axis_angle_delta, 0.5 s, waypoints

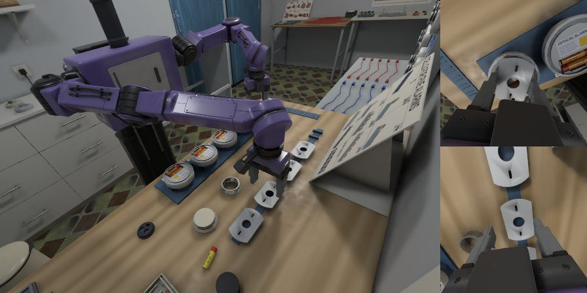R 645 0 49, 0 0 -100, 100 3 0, 70. L 387 340 71, 0 0 -100, -61 -79 0, 57. Base. Camera 829 -316 485, -58 53 -62, 74 66 -13

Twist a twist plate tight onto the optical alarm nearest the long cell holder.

right position: 0.0 0.0 0.0
left position: -0.1 0.0 -0.3; gripper: 5.3
base: 0.0 0.0 0.0
